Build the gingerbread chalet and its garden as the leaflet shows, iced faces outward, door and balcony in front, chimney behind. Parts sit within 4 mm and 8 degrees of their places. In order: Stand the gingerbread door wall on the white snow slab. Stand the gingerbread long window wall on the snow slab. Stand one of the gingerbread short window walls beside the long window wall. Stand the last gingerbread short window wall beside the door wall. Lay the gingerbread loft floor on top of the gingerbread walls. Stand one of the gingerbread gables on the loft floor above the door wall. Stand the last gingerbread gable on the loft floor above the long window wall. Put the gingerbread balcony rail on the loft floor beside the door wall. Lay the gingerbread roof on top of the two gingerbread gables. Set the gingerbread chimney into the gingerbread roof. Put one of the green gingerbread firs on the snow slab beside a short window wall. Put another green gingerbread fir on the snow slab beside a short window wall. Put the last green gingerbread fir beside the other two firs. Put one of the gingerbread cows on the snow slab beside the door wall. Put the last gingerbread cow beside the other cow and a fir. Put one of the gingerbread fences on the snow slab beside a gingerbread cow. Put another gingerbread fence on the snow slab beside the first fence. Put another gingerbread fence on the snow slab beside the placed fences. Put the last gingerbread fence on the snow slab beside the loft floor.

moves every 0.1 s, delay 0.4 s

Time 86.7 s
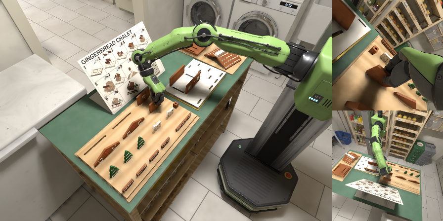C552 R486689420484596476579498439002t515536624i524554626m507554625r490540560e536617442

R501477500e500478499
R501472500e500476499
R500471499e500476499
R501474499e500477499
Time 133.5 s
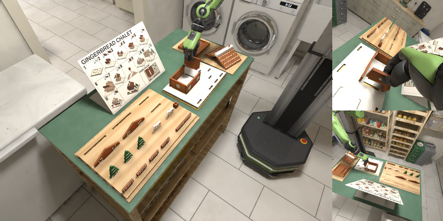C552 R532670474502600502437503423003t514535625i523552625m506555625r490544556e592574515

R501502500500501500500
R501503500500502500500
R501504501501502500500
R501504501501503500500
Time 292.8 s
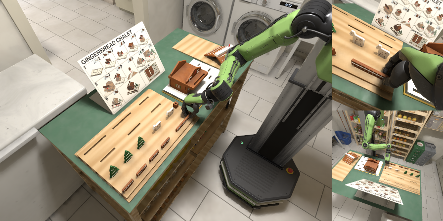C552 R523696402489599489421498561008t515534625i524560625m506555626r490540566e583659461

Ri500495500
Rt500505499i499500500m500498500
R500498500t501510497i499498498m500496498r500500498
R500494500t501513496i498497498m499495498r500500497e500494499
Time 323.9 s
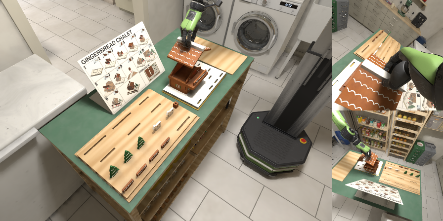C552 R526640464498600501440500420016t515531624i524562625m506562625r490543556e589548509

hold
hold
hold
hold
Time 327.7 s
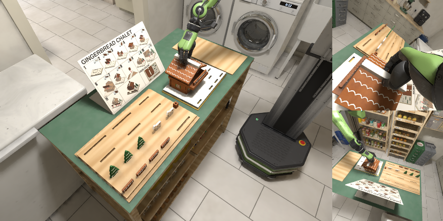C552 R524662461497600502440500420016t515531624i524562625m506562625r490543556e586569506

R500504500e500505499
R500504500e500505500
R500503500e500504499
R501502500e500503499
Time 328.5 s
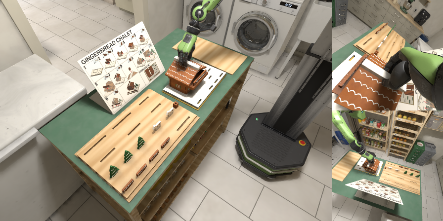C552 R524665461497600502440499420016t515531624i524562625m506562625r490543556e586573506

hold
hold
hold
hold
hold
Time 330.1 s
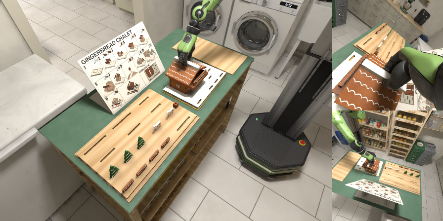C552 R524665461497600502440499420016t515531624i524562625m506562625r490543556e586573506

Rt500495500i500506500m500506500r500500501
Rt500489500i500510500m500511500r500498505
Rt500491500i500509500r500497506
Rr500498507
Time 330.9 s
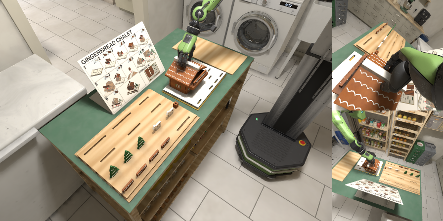C552 R524665461497600502440499420041t515519625i524575625m506575625r490540561e586573506

hold
R500499500
R500494500e500494500
R500485500e500486500
R501477500e500479500
R502473500e500477501
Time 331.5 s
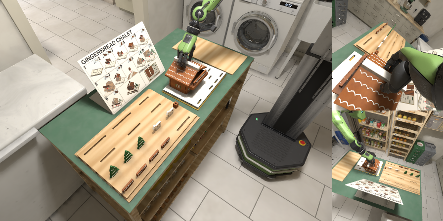C552 R524665461497600502440500420043t515517625i524576625m506576625r490540566e586573506

R502472500e500477501
R501474500e500477500
R501477500e500478500
R501482500e500478499
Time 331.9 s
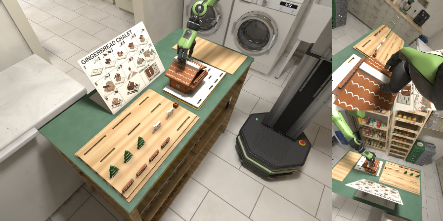C552 R524658461497600501440499420043t515517625i524576625m506576625r490540566e586568506

R502490500e500487499
hold
R500501500
hold
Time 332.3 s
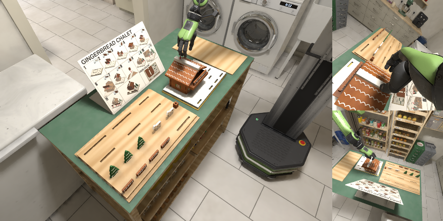C552 R524648461497600501441499420043t515517625i524576625m506576625r490540566e586557506

hold
hold
B506500500
B518500500
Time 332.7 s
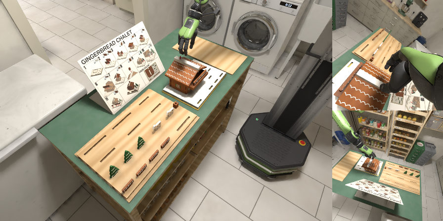C552 R524647461497600502440499420043t515517625i524576625m506576625r490540566e586554506

B532500500
B545500500
B554500500
B559500500
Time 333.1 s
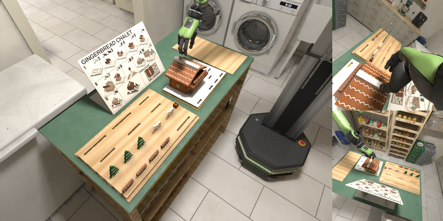C552 R523646461496600502440499420043t515517625i524576625m506576625r490540566e586554505

B560500500
B557500500
B549500500
B539500500
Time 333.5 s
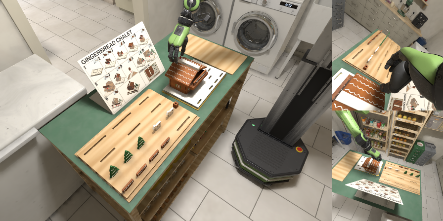C552 R510647444497600502440499420043t515517625i524576625m506576625r490540566e575554491

B526500500
hold
hold
hold
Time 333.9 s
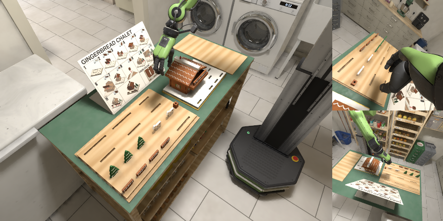C552 R496647426497600502440500420043t515517625i524576625m506576625r490540566e560554473

hold
hold
hold
R502504501499501501500
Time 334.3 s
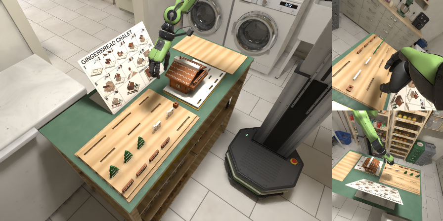C552 R493647423497600502440500420043t515517625i524576625m506576625r490540566e556554467

R506507505497503502500
R510512508496505503500
R512516508495507505500
R515521509494510506500
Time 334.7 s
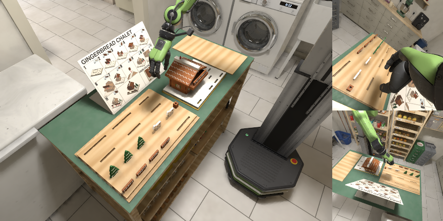C552 R493647423497600502440499420043t515517625i524576625m506576625r490540566e556554468

R516522510494512507500
R516520510494514507500
R515517508494514506500
R513515506495515505500
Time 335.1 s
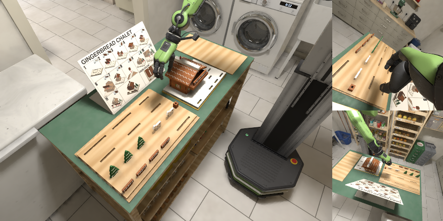C552 R497653426491599496434491426044t515517625i524576625m506576625r490540566e558558475

R511514504495515505500
R509512503496516504500
R507510502496516504500
R506508501497516503500
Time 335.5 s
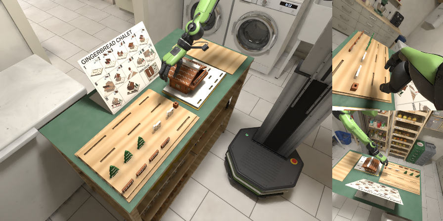C552 R503661430480598490421478442044t515517625i524576625m506576625r490540566e565571490

R505507500497516502500
R503506499497516501500
R502506497497516500500
R502506496497517500500
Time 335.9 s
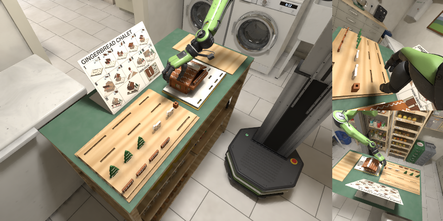C552 R506666431472595490412470464044t515517625i524576625m506576625r490540566e574586498

R501504495498517499500
R500503494498516498500
R499502493498516497500
R499502493498516496500
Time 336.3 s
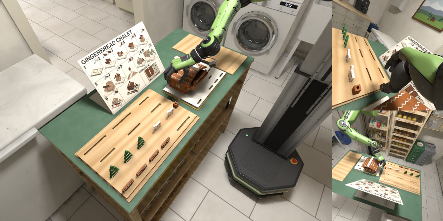C552 R507669430469595493406468487044t515517625i524576625m506576625r490540566e581602498

R499501492498516495500
R498500492499516495500
R498500491499515494500
R498500491499515493500
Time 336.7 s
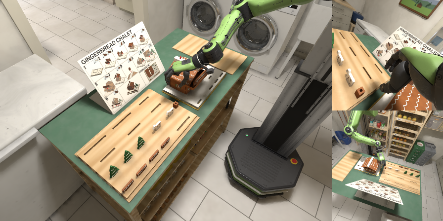C552 R507670428471596498405471512044t515517625i524576625m506576625r490540566e586616491

R499499491499515492500
R500499491499515492500
R500499491499514491500
R501499491500511492500
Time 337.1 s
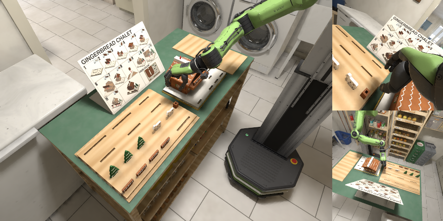C552 R506671424479598501408480534044t515517625i524576625m506576625r490540566e586626479

R501498493500509493500
R501498495500507494500
R501498496500505496500
R501499498
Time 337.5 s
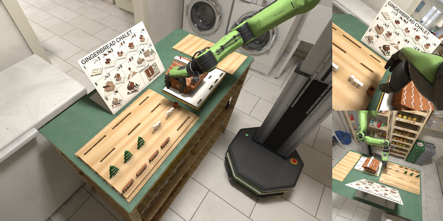C552 R506671420492600503416492554044t515517625i524576625m506576625r490540566e583630465

R501500499500501499500
R501500500
hold
hold
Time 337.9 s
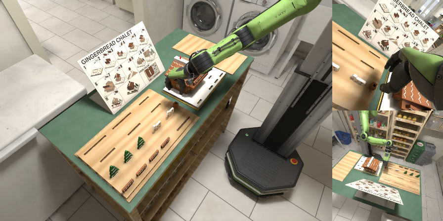C552 R506670418500600503421498561044t515517625i524576625m506576625r490540566e581631457

R500501501
R500502502
R501503502500500501500
R501504502
R502504501
R502503501
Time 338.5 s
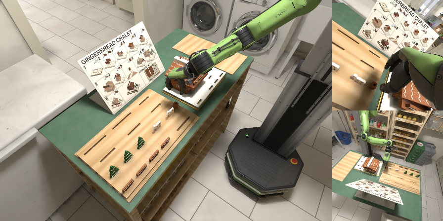C552 R507670418501600503421498561044t515517625i524576625m506576625r490540566e581631457

R501502500
hold
hold
hold
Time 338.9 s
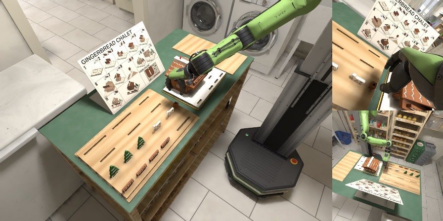C552 R507672419500600503421498561044t515517625i524576625m506576625r490540566e582631458

R500502500
R500508500e500509501
R501517500e500518501
R501524500e501523500
R500526499e501523500
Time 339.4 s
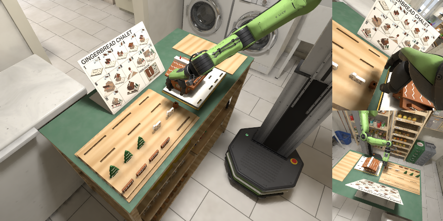C552 R507673419500600503421498561044t515517625i524576625m506576625r490540566e582631458

R500525499e501523500
R500521499e500522500
R500514500e499518501
R500506500
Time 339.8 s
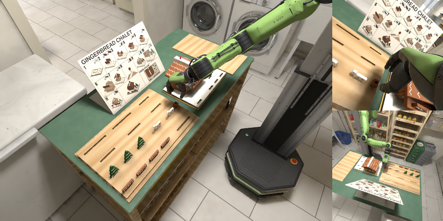C552 R507679420500600503421498561044t515517625i524576625m506576625r490540566e582638458

hold
hold
hold
hold
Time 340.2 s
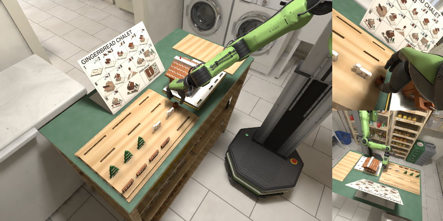C552 R507688419500600503421498561044t515517625i524576625m506576625r490540566e582647458

R500500499
hold
hold
R500500499500500500500
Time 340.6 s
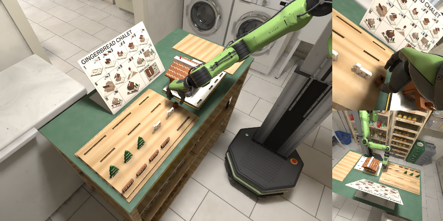C552 R507689419500600503421498561044t515517625i524576625m506576625r490540566e582647458

hold
R500499499
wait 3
R500503499
R500509499e500509500
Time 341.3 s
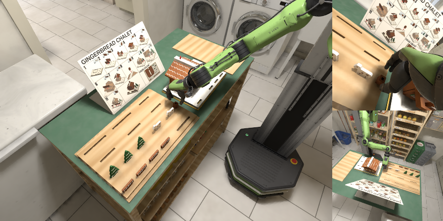C552 R507688419500600503421498561044t515517625i524576625m506576625r490540566e582647458

R500516500e500517500
R500518500e500519500
R500513500e500514500
hold
R501501500
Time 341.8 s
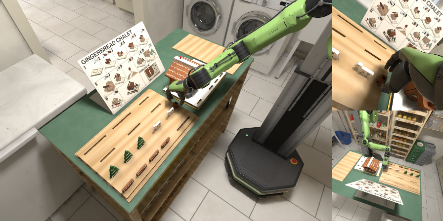C552 R507691419500600503421498561044t515517625i524576625m506576625r490540566e582649457

hold
R500501500
hold
Rt500506500i500495500m500495500
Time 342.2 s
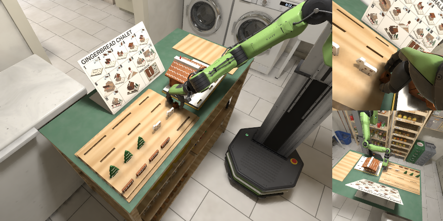C552 R507696419500600503421498561044t515517625i524576625m506576625r490540566e582655458

hold
Rt500506500m500495500
Rt500505500i500496500m500495500
Rt500505500i500496500m500495500
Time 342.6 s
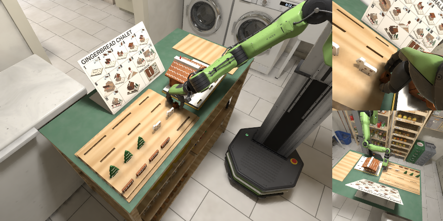C552 R507696419500600503421498561043t515517625i524576625m506576625r490540566e582655457

Rt500505500i500496500m500495500
Rt500505500i500496500m500495500
Rt500505500i500496500m500495500
Rt500505500i500496500m500495500
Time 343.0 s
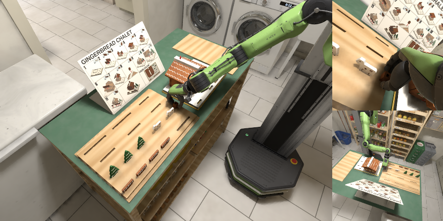C552 R507696419500600503421498561029t515525625i524570625m506569625r490540566e582655457

Rt500506500i500496500m500495500
Rt500501499i500495500m500500499
Rt500506498i500499499m500498498
Rt501510497i499498499m500496498r500501498
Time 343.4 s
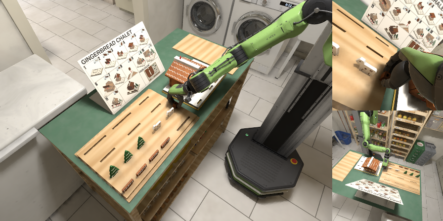C552 R507696419500600503421498561018t515530625i524565625m506563626r490540566e582655457

Rt501513496i499497498m500494498r500500497
Rt501511497r500500497
Rr500500497
Rr500500497
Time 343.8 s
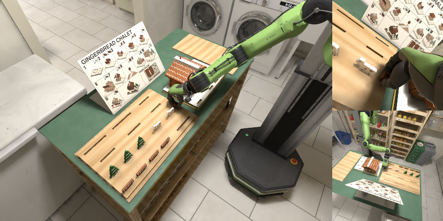C552 R507696419500600503421498561017t515531625i524563625m506563625r490540566e582655457

Rr500500497
R500496500e500496500
R500490500r500501497e500490500
R500483500e500483500
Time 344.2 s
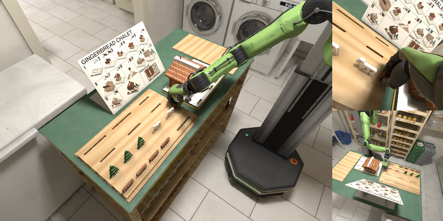C552 R507696419500600503421498561015t515533624i523564625m506563625r490541562e582655457

R501478500e500479500
R501473500r500501498e499477500
R500473500e499477500
R500476500e499478500
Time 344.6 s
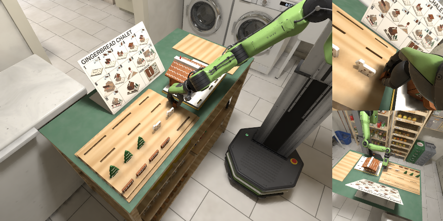C552 R507693419500600503421498561015t515533624i523563625m506562625r490541558e582653457

R500479500e500479500
R500479500e500479500
R500479500e500479500
R500479500e500479500
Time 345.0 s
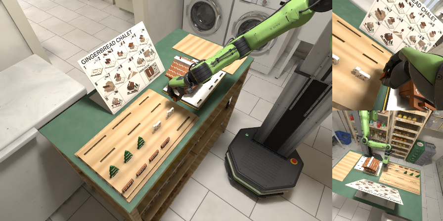C552 R507682419500600503421498561015t515533624i523563625m506562625r490542556e581643458

R501478500e500479500
R501477500e500478500
R500478500e500478500
R500479500e500479500
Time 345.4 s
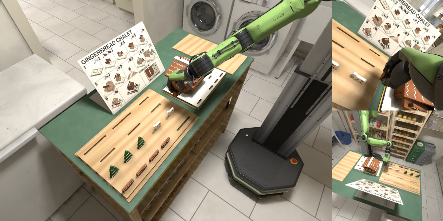C552 R507673419500600503421498561015t515533624i523563625m506562625r490542556e581634458

R500479500e500479500
R500480500e501479500
R500485500e502481500
R501492500e501488500
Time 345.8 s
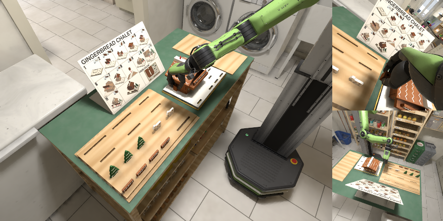C552 R507663419500600503421498561015t515533624i523563625m506562625r490542556e581625458

hold
hold
hold
hold
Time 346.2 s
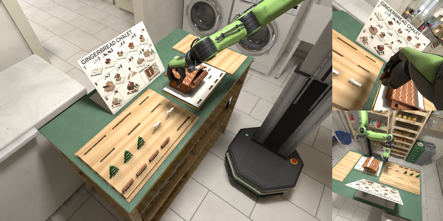C552 R507656419500600503421498561015t515533624i523563625m506562625r490542556e582616457

R496498500
R492497501
R488495501500499501500
R485494502501499501500
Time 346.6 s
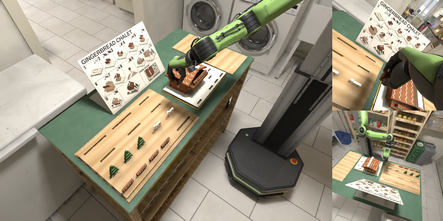C552 R507656419500600503421498561015t515533624i523563625m506562625r490542556e582615458

R480492503501498501500
R476491504
R475490505501498501500
R475490505
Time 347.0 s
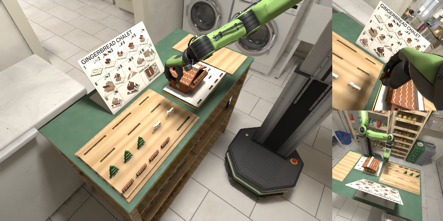C552 R503655419499600503421498561015t515533624i523563625m506562625r490542556e580614456

R475489504500498500500
R475489504500498500500
R478490505500498501500
R483491505500498501500
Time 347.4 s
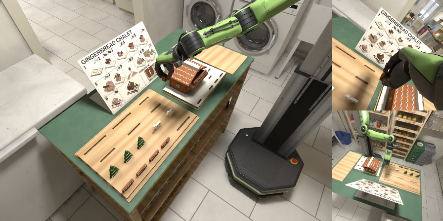C552 R493651421499600505419496558015t515533624i523563625m506562625r490542556e576610453

R488492504
R491494503500499501500
R495497501
hold
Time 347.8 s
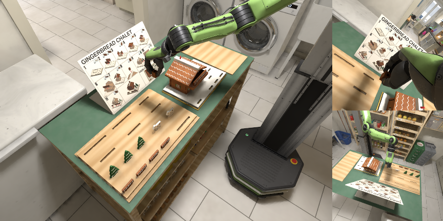C552 R483647423498600505417496556015t515533624i523563625m506562625r490542556e570605449

hold
hold
B497500500
B487500500
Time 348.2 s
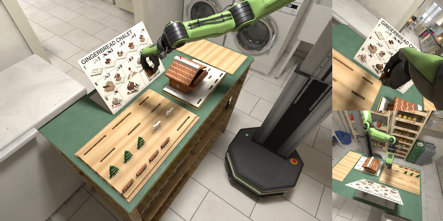C552 R480645424498600504417496555015t515533624i523563625m506562625r490542556e568602448

B473500499
R503498503 B460500499
B450500499
B442500499
B438500499
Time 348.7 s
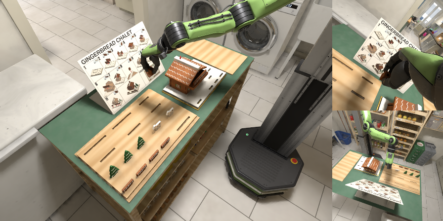C552 R480645424498600505417496555015t515533624i523563625m506562625r490542556e570602449

B438500499
B442500499
B449500499
B460500500
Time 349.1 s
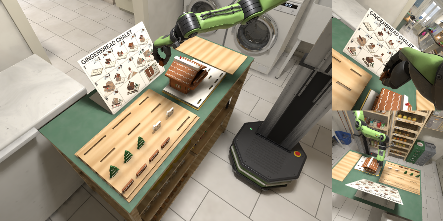C552 R494645442498600505417495555015t515533624i523563625m506562625r490542556e582602465

B472500500
B486500500
hold
hold
